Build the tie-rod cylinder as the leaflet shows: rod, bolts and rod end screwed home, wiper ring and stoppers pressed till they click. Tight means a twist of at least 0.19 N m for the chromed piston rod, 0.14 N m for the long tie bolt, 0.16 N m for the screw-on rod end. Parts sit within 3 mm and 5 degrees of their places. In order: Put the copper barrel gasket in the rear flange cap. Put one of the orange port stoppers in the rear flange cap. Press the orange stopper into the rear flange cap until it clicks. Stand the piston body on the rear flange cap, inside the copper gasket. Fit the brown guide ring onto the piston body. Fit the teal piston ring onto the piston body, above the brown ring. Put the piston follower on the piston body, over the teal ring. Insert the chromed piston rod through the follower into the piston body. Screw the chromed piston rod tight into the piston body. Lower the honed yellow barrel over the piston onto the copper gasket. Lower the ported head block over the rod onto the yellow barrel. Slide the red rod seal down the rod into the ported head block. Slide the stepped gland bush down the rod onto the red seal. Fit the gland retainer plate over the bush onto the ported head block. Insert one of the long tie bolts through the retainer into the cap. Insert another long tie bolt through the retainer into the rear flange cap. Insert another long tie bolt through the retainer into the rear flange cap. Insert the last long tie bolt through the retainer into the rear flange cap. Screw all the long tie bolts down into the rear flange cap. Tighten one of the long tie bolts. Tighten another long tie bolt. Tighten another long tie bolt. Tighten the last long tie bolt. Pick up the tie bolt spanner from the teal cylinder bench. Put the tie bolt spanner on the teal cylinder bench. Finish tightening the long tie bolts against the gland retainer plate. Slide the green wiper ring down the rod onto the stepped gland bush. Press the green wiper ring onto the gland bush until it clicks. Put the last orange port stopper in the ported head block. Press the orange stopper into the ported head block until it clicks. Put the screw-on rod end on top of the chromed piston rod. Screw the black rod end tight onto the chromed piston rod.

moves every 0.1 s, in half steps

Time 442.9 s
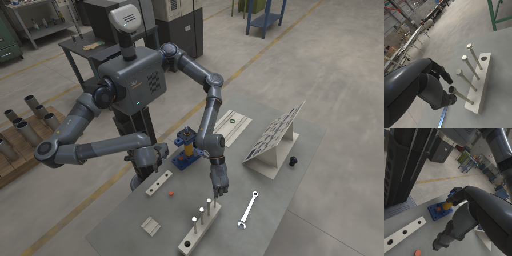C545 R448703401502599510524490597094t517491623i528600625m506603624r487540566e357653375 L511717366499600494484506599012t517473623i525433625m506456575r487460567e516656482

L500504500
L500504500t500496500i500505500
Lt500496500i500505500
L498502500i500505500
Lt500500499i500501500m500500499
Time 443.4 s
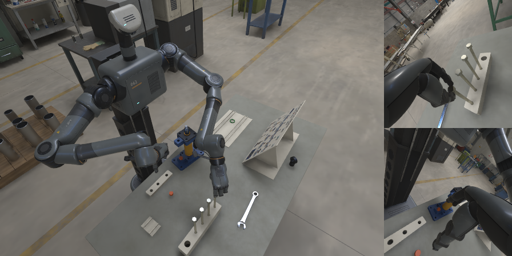C545 R448703401502599510524490597094t517491623i528600625m506603624r487540566e357653375 L510718366499600494484506599005t517469624i525439625m506456575r487460567e515656482

L500502500t501496499i500505498m500500498r500500499
Lt501491497i499509496m500500497r500500497
Lt501488497i499511496m500500497
Lm500500497r500500497
Rm500494500 Lt502489497m500500497r500500497
Rt500498500i500504499m500469494 Lm500500497
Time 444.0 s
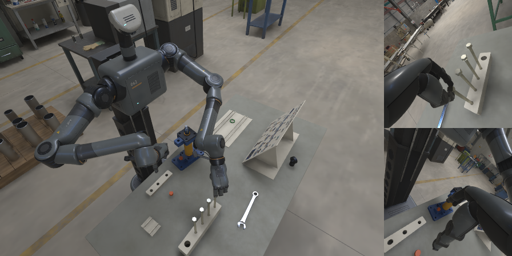C545 R448703401502599510524490597094t517491623i528600625m506602624r487540566e357653375 L510718366499600494484505599003t516468623i525440625m506456571r487459563e515656482

Rt500497499m500448473 Lm500500497r500500497
Ri500504499m500451456
Ri500502499m500473462 Lm500500497r500500497
hold
Rt500499500m500498493
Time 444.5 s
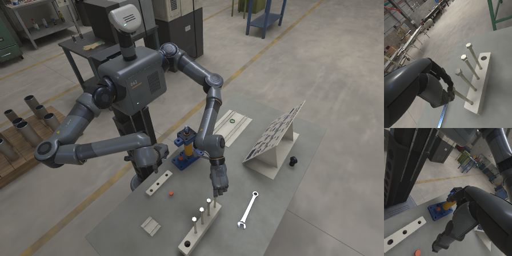C545 R448703401502599510524490597069t516488622i529602625m506545580r487540566e357653375 L510718366499600494484506599003t516467623i525440625m506456566r487459559e515656482

Rm500499495 Lt503490497m500500497r500499498
hold
Rt501502501i500499500 L500496500
Rt500508502i499494500 L500474500m500499499r500498499
Rt500513502i499491500 L500444500
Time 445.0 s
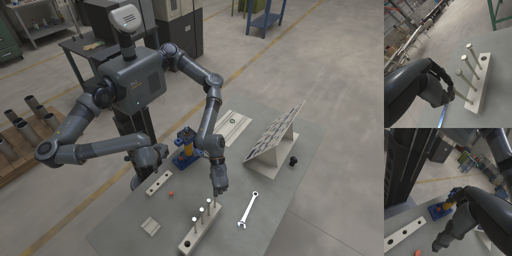C545 R448703401502599510524490597064t517490623i528598626m506544575r487540566e357653375 L510716366499600494484505599003t516467623i525440625m506456563r487458556e516655482

Rt500511501i499492499 L500418500500502500500
Rt500511500i499492499 L497404505500508500500e520450506
Rt500509499i499490499 L492412522500520500500e527452523
Rt500510500i499489500 L483428540500530500500e532460539
Rt500511500i499488500 L475444560500534500500e534470550
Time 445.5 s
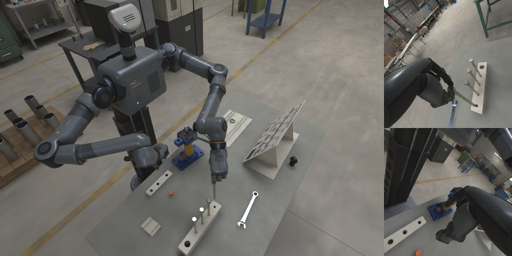C545 R448703401502599510524490597041t517506624i527584625m506544575r487540566e357653375 L509696369499600494494506600003t516467623i525440625m506455563r486457556e522645487

R500500502t500511500i499488500 L470454575500536500500e536472560
Rt500509500i499489500 L467460582502536502500e531478563
Rt500507500i500495500 L465460582502536502500e526478560
Rt500508500i500496500e500494498 L465458580502536502500
Rt500502499i499494499m500500499 L465462580502538502500
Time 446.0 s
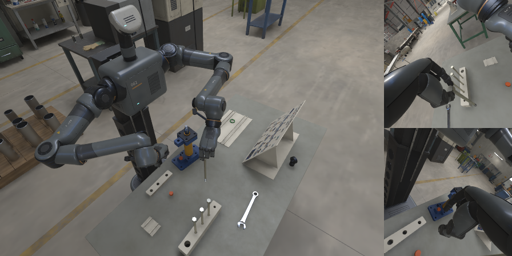C545 R448703401502599510524489597019t517521624i526569625m506544575r487540566e357653375 L499683391497600495530506595003t516467623i525440625m506455563r486457556e530638504

Rt500500499i500499500 L467458580502538502500
Rt500501500i500499500 L465462582502536502500
Rt501510499i500493498m500500499r500501499 L465460580502536502500
Rt500501500i500501500m500500501r500500501 L467460580502536500500
Rt500501500m500500501r500500501 L467460580502536500500
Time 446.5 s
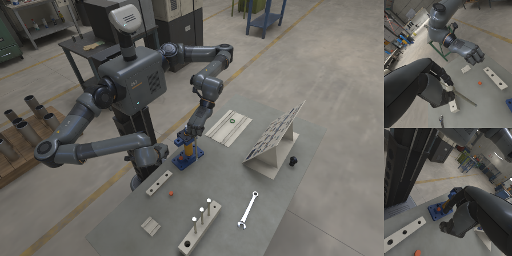C545 R448703401502599510524490597009t517527623i525562624m506544574r487540566e357653375 L490672413496600496560506580003t516467623i525440625m506455563r486457556e532633519

Rr500500501 L465460582502536502500
L465462580502536502500t504490498i499511496
L467462580502538502500
L468466577502538502500
L471474569502536502500e497488527
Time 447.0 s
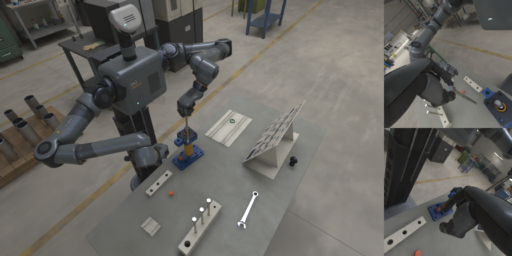C545 R448703401502599510524490597014t517525623i525567625m506544575r487540567e357653375 L480662435495600497583506555004t518468623i525440625m506455563r486457556e532631530

L480498545502528502500e500498508
L490516522502520502500
L495518507502512502500
hold
hold
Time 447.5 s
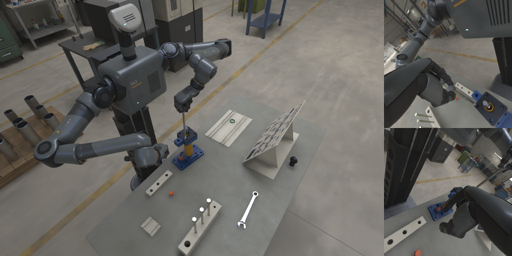C545 R448703401502599510524490597014t517525623i525567625m506544575r487540567e357652375 L477663441494600499591506541004t518468624i525440625m506455563r486457556e532632531

hold
hold
Lt501490497
R503500495500506500500 L503498504500500498500
R508500486500514500500 L503498507497500496500
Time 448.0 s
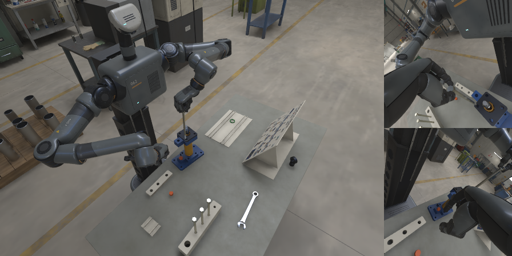C545 R448703400503599510526490596014t517525623i525567625m506544575r487540567e357652375 L477663441494600499591505541003t517468623i525440625m506455563r486457556e532632531

R510500480500522500500 L502500510497500496500
R513500475500530500500
R517500470500534500500 L498504502
R518500466500536500500 L500508498
R517500470500532500500 L500508498
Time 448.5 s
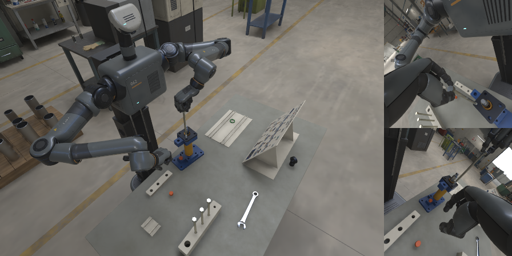C545 R453703393505599509551490585014t517525623i525567625m506544575r487540567e354650376 L478664443496600498591504541003t517468623i525440625m506455563r486457556e531632533

R514500477500524498500 L500506500
R508500486500516498500 L500504502
R503498495
hold
hold
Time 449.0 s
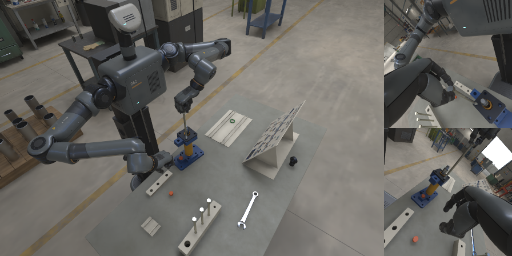C545 R455703390507599509561489578014t517525623i525567625m506544575r487540567e352649377 L478665443496600498591504541003t517468623i525440625m506455563r486457556e531632533

hold
L500502500498500498500
L498504500
L498506502
L498510502498500500500
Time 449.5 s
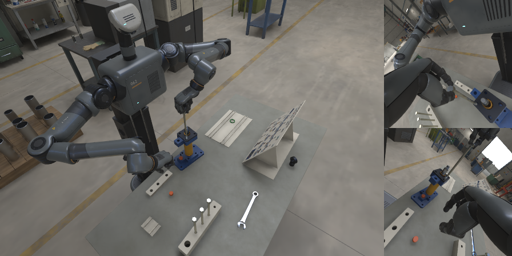C545 R455703390507599508561489578014t517525623i525567625m506544575r487540567e352649377 L478666443497600497591504541003t517468623i525440625m506455563r486457556e531633534

L500514500
L500516500
L500518500
L500518500
hold
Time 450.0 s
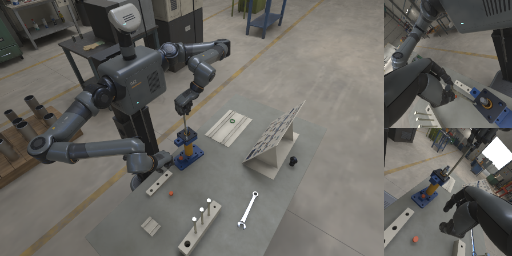C545 R455703390507599508561489578014t517525623i525567625m506544575r487540567e352649377 L477670443497600496591505541000t517465623i524444623m506455563r486457556e531634534

Lt503491497
hold
hold
Lt502492498
L500502500
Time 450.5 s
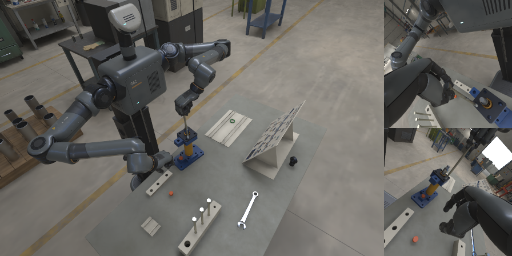C545 R455703390507599508561489578014t517525623i525567625m506544575r487540567e352649377 L477670443497600496591505541000t517465622i524444623m506455563r486457556e531634534

L500512500
L500524500
L500542500
L500560500
L500572502e496522503
